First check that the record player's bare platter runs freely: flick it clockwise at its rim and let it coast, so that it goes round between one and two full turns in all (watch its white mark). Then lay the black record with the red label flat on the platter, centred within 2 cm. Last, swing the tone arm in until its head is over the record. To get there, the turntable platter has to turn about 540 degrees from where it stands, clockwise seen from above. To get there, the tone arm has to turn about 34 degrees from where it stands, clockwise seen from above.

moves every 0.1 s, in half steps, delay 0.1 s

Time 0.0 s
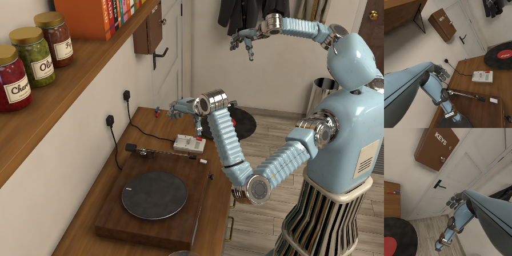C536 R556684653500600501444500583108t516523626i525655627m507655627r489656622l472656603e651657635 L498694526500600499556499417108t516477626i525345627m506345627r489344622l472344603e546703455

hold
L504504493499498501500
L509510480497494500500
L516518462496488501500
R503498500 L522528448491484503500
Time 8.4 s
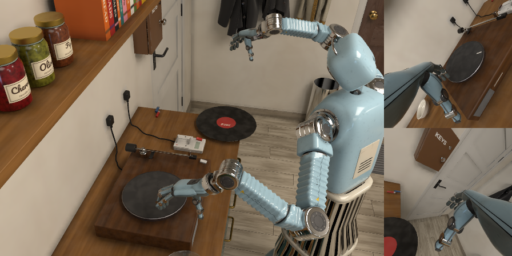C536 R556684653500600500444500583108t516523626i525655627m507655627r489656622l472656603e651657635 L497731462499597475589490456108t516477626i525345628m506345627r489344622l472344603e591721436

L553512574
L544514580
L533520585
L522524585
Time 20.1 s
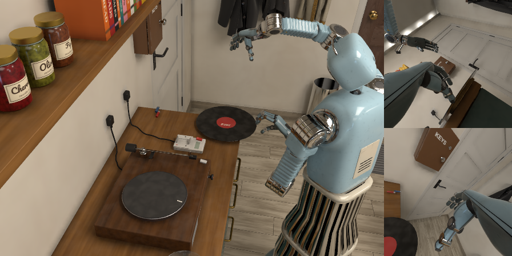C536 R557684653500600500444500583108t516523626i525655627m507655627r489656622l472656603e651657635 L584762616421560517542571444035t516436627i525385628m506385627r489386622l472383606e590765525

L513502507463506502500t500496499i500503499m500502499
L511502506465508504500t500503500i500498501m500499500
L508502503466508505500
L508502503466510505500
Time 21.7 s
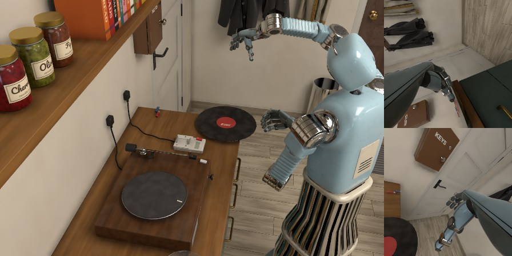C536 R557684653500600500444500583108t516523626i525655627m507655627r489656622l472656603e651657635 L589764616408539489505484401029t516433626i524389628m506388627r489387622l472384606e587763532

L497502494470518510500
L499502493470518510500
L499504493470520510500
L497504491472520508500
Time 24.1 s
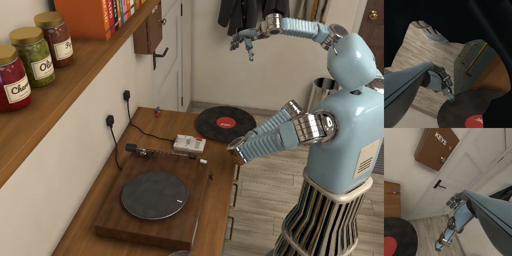C536 R556684653500600500444500583108t516523626i525655627m507655627r489656622l472656603e651657635 L578766605424526560473404508029t516433626i524389628m506388627r489387622l472384606e547735545

L482500487483516503500e463452505
L489500491490510501500
hold
hold
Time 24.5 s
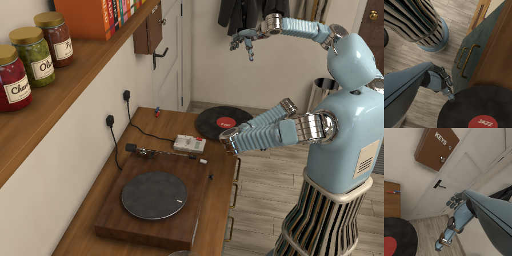C536 R556684653500600500444500583108t516523626i525655627m507655627r489656622l472656603e651657635 L575767603431531565476405521029t516433626i524389628m506388627r489387622l472384606e542729545

hold
Lr499511499l499511500
Lr498512497
Lr498512497l499511500
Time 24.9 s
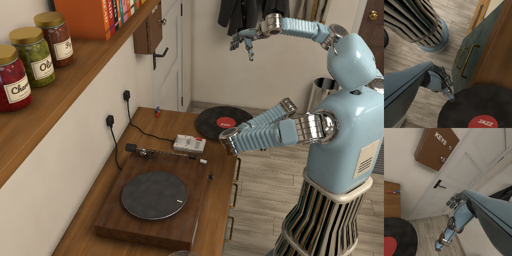C536 R556684653500600500444500583108t516523626i525655627m507655627r489656622l472656603e651657635 L575767603430531565476405521029t516433626i524389628m506388627r488396621l471393606e542729545

Lr499511496l500511499
Lr500511496l501511498
Lr501511495l502510498
Lr501510495l503509497
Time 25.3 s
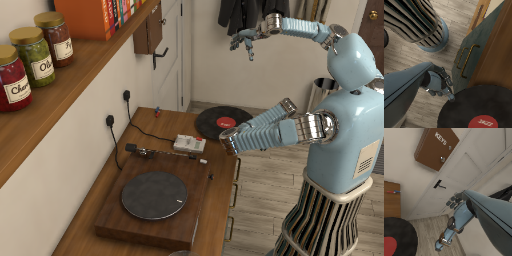C536 R556684653500600500444500583108t516523626i525655627m507655627r489656622l472656603e651657635 L575767603430531565476405521027t516432628i524389628m506388627r487410616l472406605e542729545

Lr501510494l503509497
Lr501509494l503509496
Lr502509494l503508496
Lr501508493l503508495
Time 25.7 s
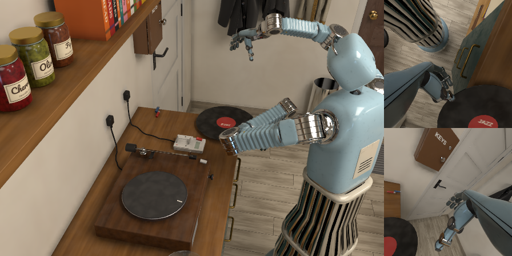C536 R556684653500600500444500583108t516523626i525655627m507655627r489656622l472656603e651657635 L575767603430531565476405521029t516434626i524389628m506388627r489422608l476417600e542729545

Lr501508493l502508495
Lt500498502i500491500m500490501r501507493l502507495
Lt501492500i499487501m500487502r501507492l501507495
Li500487500m500487501r501507492l502507494
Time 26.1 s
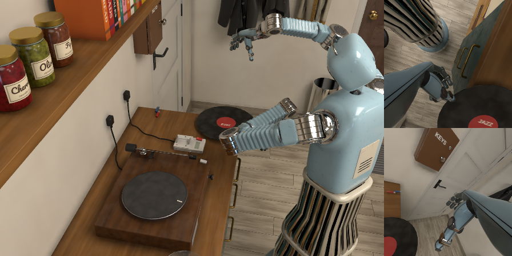C536 R556684653500600500444500583108t516523626i525655627m507655627r489656622l472656603e651657635 L575767603430531565476405521035t516431628i524381628m506380628r490432599l478427593e542729545

Lt503482494i500487500m500487501r501506492l503506494
Lt504479492i501487499m500488499r500505492l502506494
Lt504479492i501489499m500490498r500505492l503505493
Lt504480491r500505492l503505493
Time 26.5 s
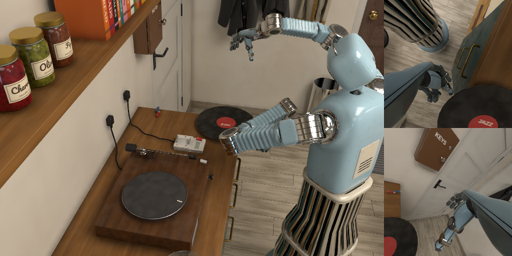C536 R556684653500600500444500583108t516523626i525655627m507655627r489656622l472656603e651657635 L575767603430531565476405521028t520409621i525365628m506364628r491439589l479435585e542729545

Lt503485493r500504492l503504493
Lt502489494i500499500r500504492l503504493
Lt501493496r500503492l503503493
Lt501494496r500503492l502503493
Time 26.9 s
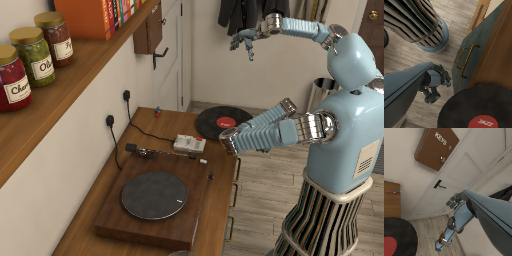C536 R556684653500600500444500583108t516523626i525655627m507655627r489656622l472656603e651657635 L575767603430531565476405521015t523394613i525362627m506362627r491445578l480440576e542729545

Lr500502492l502503493
Lt501497498r500501493l502502493
Lt499505504r499499495l502502493
Lt499503502r499498496l502501493
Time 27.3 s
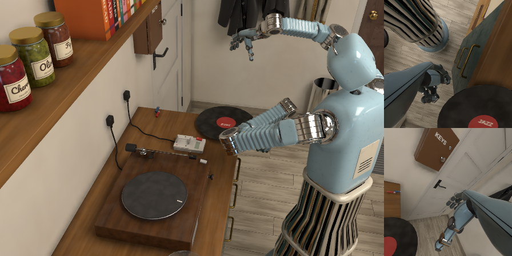C536 R556684653500600500444500583108t516523626i525655627m507655627r489656622l472656603e651657635 L575767603430531565476405521012t524390611i525362627m506362627r492447569l480443568e542729545

Lt499503502r499498497l502501493
Lt499502501r499497497l501500494
Lt500502502r499497497l501499495
Lr499497497l501499496
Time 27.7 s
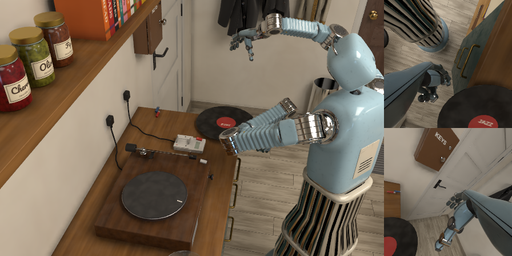C536 R556684653500600500444500583108t516523626i525655627m507655627r489656622l472656603e651657635 L575767603430531565476405521016t523394614i525362627m506362627r491444565l480444560e542729545

Lt500502501l501498496
Lt499503501
Lt499503501
Lt499502502
Lt500502502l501500500
Lt500502502
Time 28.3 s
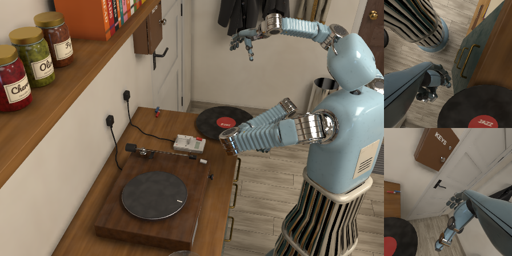C536 R556684653500600500444500583108t516523626i525655627m507655627r489656622l472656603e651657635 L575767603430531565476405521020t522398616i525362627m506362627r491442562l479442557e542729545

Lt500503501
L500498500t499503501
L496492501500498500500t499503501e494486506
L491484503501496501500t499502502e490474510
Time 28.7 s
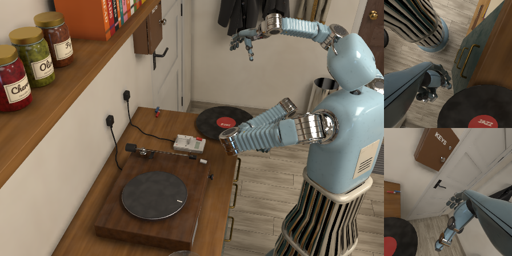C536 R556684653500600500444500583108t516523626i525655627m507655627r489656622l472656603e651657635 L575766603430531564476405520024t521402618i525362627m506362627r491442563l479442557e541727546

L487478507503494503500t500502502e487466515
L483476511504494504500t500503501e484458518
L479480515503494506500t500501500e486456517
L477484519501494504500t500501500e486454514
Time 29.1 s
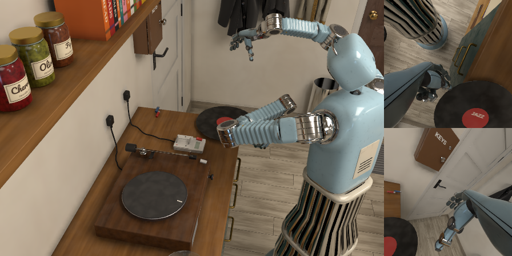C536 R556684653500600500444500583108t516523626i525655627m507655627r489656622l472656603e651657635 L571761605426528562479404517027t521405620i525362627m506362627r491442563l479442557e538719549

L479490521501496501500t499502501e486454511
L477496522e484458507
L479498521e487466504
L484498515t500501501
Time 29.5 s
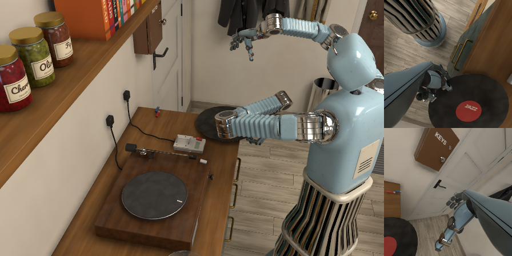C536 R556684653500600500444500583108t516523626i525655627m507655627r489656622l472656603e651657635 L566760610425527560479404516028t520407621i525362627m506362627r491442563l479442557e535710551

L491500508e497486500
Lt501499500
Lt501497498
L501500499t501496498
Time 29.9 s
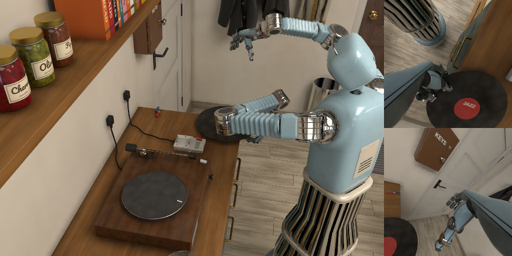C536 R557684653500600500444500583108t516523626i525655627m507655627r489656622l472656603e651657635 L565760611425527560479404516028t521406621i525362627m506362627r491442563l479442557e535708551

Lt500499499
Lt499503501
Lt500499500i500513501m500513500
Lt502491495
Li500511500
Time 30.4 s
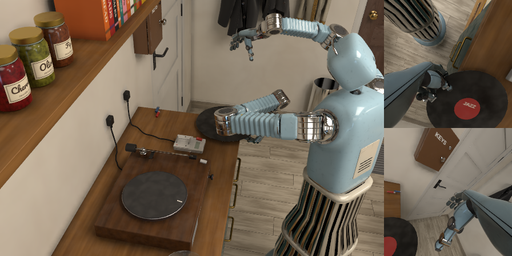C536 R556684653500600500444500583108t516523626i525655627m507655627r489656622l472656603e651657635 L565760611425527561479404516019t521404620i525369628m506369627r491442563l479442557e535708551

Lt502488492i500506499
Lt502488490m500502500
Lt502491492i499505499
Lt501497497i499505499m500500501
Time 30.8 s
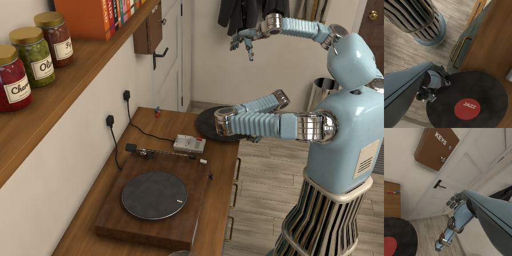C536 R556684653500600500444500583108t516523626i525655627m507655627r489656622l472656603e651657635 L565760611425527561479404516000t524389610i525377627m506375627r491442563l479442557e535708551

Lt500503502
Lt499504503i500506500
Lt500502502i500505501
Lt500499500m500500499
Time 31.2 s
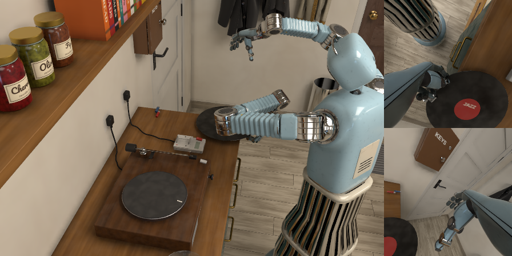C536 R556684653500600500444500583108t516523626i525655627m507655627r489656622l472656603e651657635 L565760611425527560479404516000t523391611i525380627m506375628r491442563l479442557e535708551

Li500501501
Li500499501
Lt500501501i500503500m500507500
Li500506499
Lt500502501i500507498
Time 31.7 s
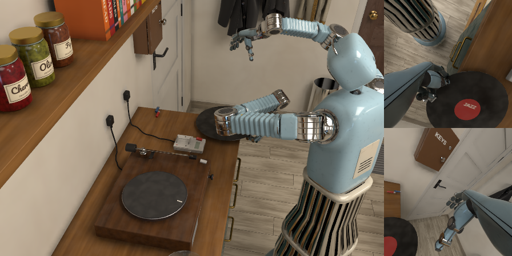C536 R556684653500600500444500583108t516523626i525655627m507655627r489656622l472656603e651657635 L565760611425527561479404516000t523392612i525380628m506380627r491442563l479442557e535708551

Li500506498m500505500
Lt500500499i500505498m500506500
Lm500507499
hold
hold
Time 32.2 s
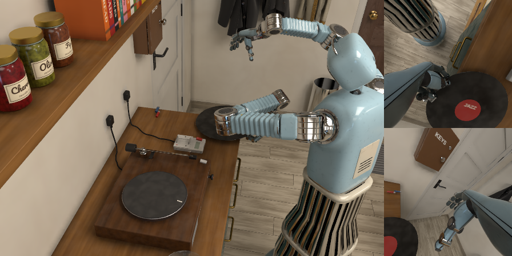C536 R556684653500600500444500583108t516523626i525655627m507655627r489656622l472656603e651657635 L565760611425527561479404516000t523394613i525383627m506383627r491442563l479442557e535708551

Li499497501m500498500
Li499495502m500497500
Li499495502m500496500
Lm500499499
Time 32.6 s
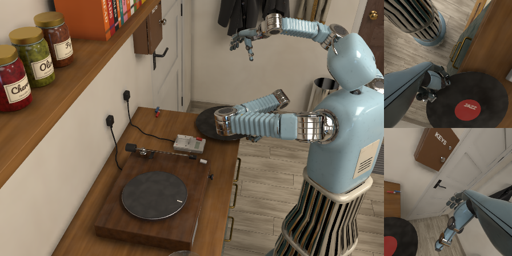C536 R556684653500600500444500583108t516523626i525655627m507655627r489656622l472656603e651657635 L565760611425527560479404516000t523393612i524379628m506380628r491442563l479442557e535708551

Li500502499m500502499
Lt498509506i501505499m500500499
Lt501497498m500504500
Lt502489492i501503500m500506501
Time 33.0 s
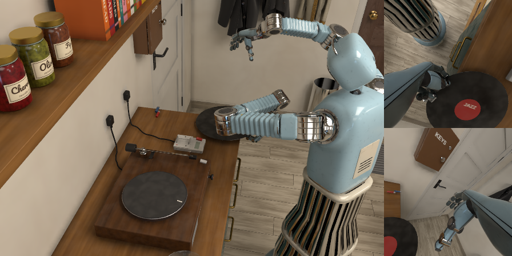C536 R556684653500600500444500583108t516523626i525655627m507655627r489656622l472656603e651657635 L565760611425527561479404516000t523397615i525381628m506380627r491442563l479442557e535708551

Lt502488491i500504499m500503501
Lt503488489m500503500
Lt503487486i499507498m500504499
Li498510498m500506499
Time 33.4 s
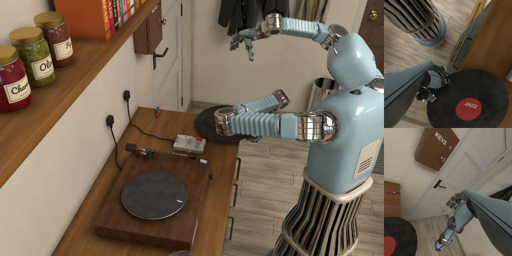C536 R556684653500600500444500583108t516523626i525655627m507655627r489656622l472656603e651657635 L565760611425527560479404517000t525386607i526379627m507380628r491442563l479442557e535708551

Lt502490490i498513499m500508499
Li498512499m500508499
Li499512499m500506499
hold
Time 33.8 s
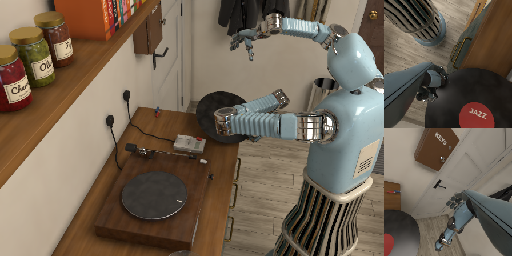C536 R556684653500600500444500583108t516523626i525655627m507655627r489656622l472656603e651657635 L565760611425527560478404517000t526380601i524381627m507385627r491442563l479442557e535708551

hold
Li501502501m500496500
Li502503501m500494500
Li503505501m500493499
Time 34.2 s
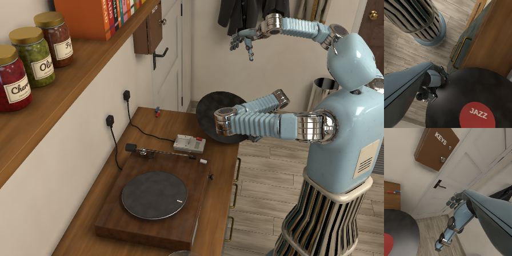C536 R556684653500600500444500583108t516523626i525655627m507655627r489656622l472656603e651657635 L565760611425527560478404516000t527378599i525378628m507380628r491442563l479442557e535708551

Li502510499
Li500513499m500503498
Lm500508498
hold
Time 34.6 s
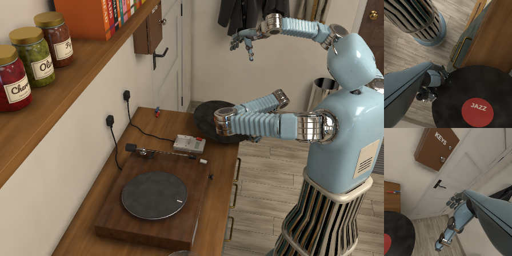C536 R556684653500600500444500583108t516523626i525655627m507655627r489656622l472656603e651657635 L565760611425527560478404517000t527379600i527380628m507379626r491442563l479442557e535708551

hold
hold
hold
hold
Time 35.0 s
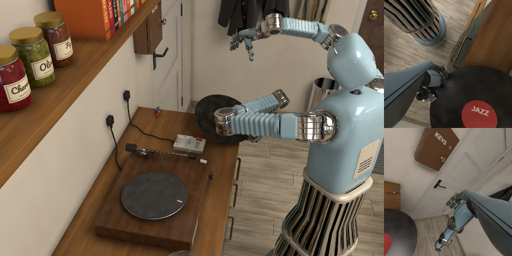C536 R556684653500600500444500583108t516523626i525655627m507655627r489656622l472656603e651657635 L565760611425527560478404516000t527379600i527381628m507380626r491442563l479442557e535708551

hold
hold
hold
hold
hold
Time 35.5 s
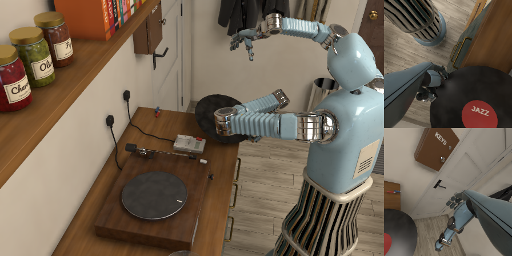C536 R556684653500600500444500583108t516523626i525655627m507655627r489656622l472656603e651657635 L565760611425527560478404517000t527379600i527381628m507380626r491442563l479442557e535708551

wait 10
L500490500
L501482499499498501500
L500472500497498503500e500470514
L499462499497498503500e497450520
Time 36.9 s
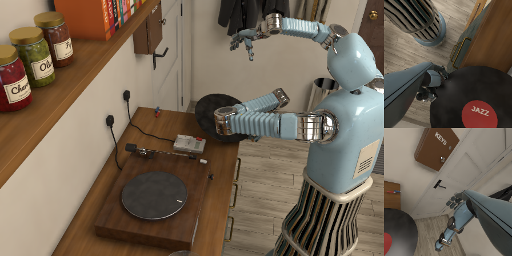C536 R556684653500600500444500583108t516523626i525655627m507655627r489656622l472656603e651657635 L565758611425528560478404517000t527379600i527381628m507380626r491442563l479442557e535705552

L496452496496496504500e497440520
L493446496493494504500e498432518
L487436493493494504500e497418511
L483432488494494503500e494410500
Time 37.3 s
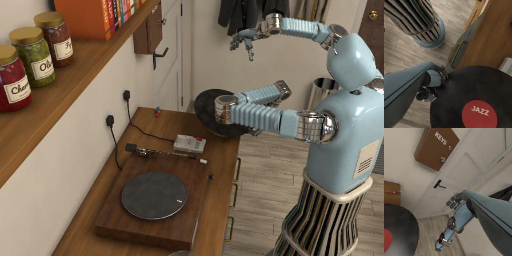C536 R556684653500600500444500583108t516523626i525655627m507655627r489656622l472656603e651657635 L564747610422528556480404521000t527379600i527381628m507380626r491442563l479442557e534690556

L473436481496494501500e490416481
L464442474
L455448468500496500500
L451454467499494499500
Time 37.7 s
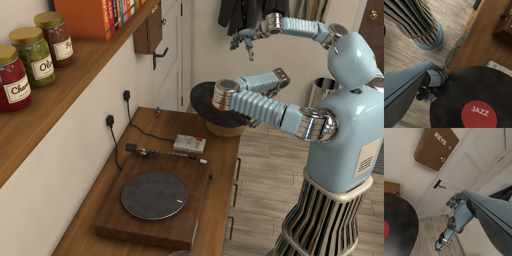C536 R557684653500600500444500583108t516523626i525655627m507655627r489656622l472656603e651656635 L557734605421530553480405523000t527379600i527381628m507380626r491442563l479442557e530676548

L448458467
L450462465500496500500
L448466461500496500500
L447470460500496500500
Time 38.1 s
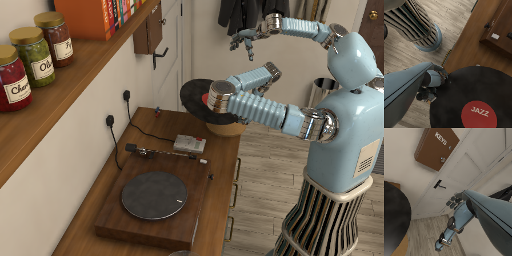C536 R556684653500600500444500583108t516523626i525655627m507655627r489656622l472656603e651656635 L546725597420532551477405523000t527379600i527381628m507380626r491442563l479442557e525671533

L447472460500496500500
L445474458499496501500
L444478457499494501500
L444484454499494499500
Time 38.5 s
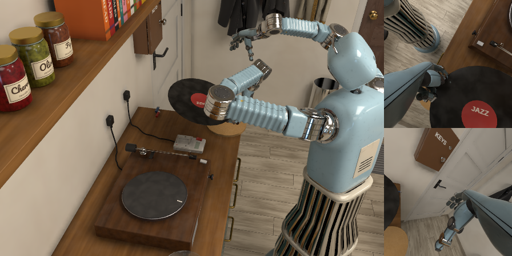C536 R556684653500600500444500583108t516523626i525655627m507655627r489656622l472656603e651656635 L534719588419533549476406523000t527379600i527381628m507380626r491442563l479442557e523668517

L444488451499494499500
L448488447500492500500
L454490444500492500500
L458490443499492499500
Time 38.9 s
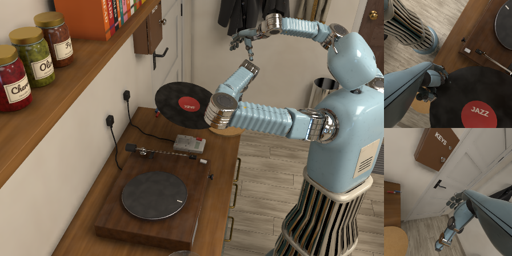C536 R556684653500600500444500583108t516523626i525655627m507655627r489656622l472656603e651656635 L521717577417535544473406522000t527379600i527381628m507380626r491442563l479442557e525665500

L463490442499492499500
L465492439499494499500
L467494435499494499500
L468494433497494500500
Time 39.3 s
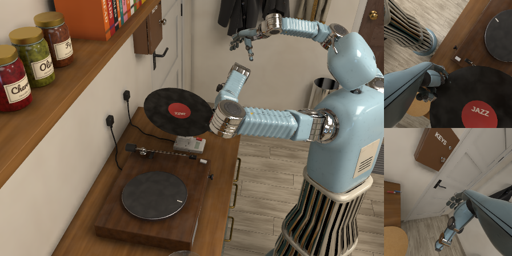C536 R556684653500600500444500583108t516523626i525655627m507655627r489656622l472656603e651656635 L513715564416537540470407522000t527379600i527381628m507380626r491442563l479442557e531662485

L471494433497494500500
L471494433499492499500
L474496430499492499500e543490441
L477496430499494499500
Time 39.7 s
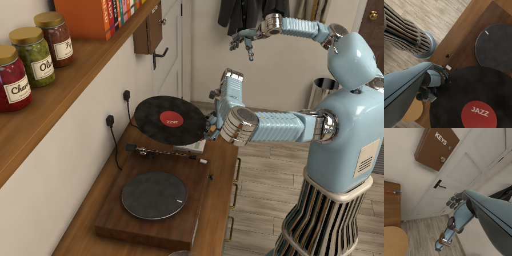C536 R556684653500600500444500583108t516523626i525655627m507655627r489656622l472656603e651657635 L506715549415539535467408521000t527379600i527381628m507380626r491442563l479442557e539658471

L478496432500494497500
L480498430500492497500
L484500429497492497500
L487502429497494497500
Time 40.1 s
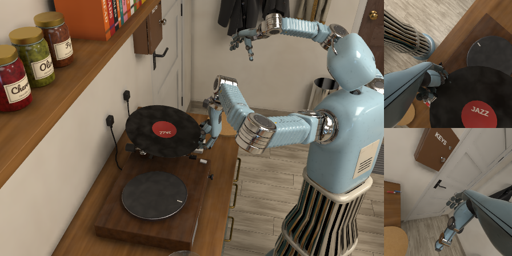C536 R556684653500600500444500583108t516523626i525655627m507655627r489656622l472656603e651657635 L501714533414541531463409520000t527379600i527381628m507380626r491442563l479442557e550656461

L491508428499496496500
L495512426499496496500
L498512426497494497500
L501514429497494497500
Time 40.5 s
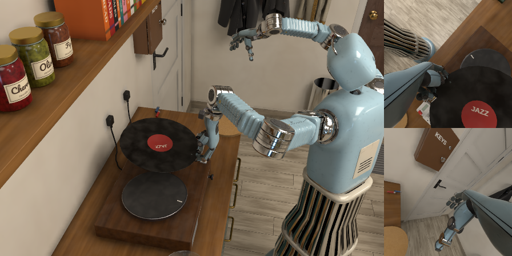C536 R556684653500600500444500583108t516523626i525655627m507655627r489656622l472656603e651657635 L499717517415545528459411520000t527379600i527381628m507380626r491442563l479442557e561654453

L502520431499496496500
L501524432499496496500
L499528434499494496500
L497534439499494496500
